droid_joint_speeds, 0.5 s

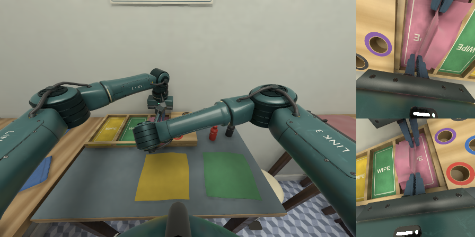R joints 94 1 -103 101 -135 83 110, 479 95 35, 72 8 -69, 2 -99 -11, 3. L joints 93 12 -94 57 -89 90 -134, 591 84 32, 4 6 -100, -1 100 5, 7. Torso joints 253. Base. Head 0 37. Camera 116 0 394, 80 0 -60, 0 -100 0

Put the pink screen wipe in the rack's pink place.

[-0.01, 0.04, -0.02, 0.05, -0.03, 0.00, 0.01, 0.99, -0.01, -0.06, -0.02, -0.06, 0.01, -0.01, 0.00, 0.96, 0.001, 0.000, 0.000, 0.000, 0.00, 0.00]
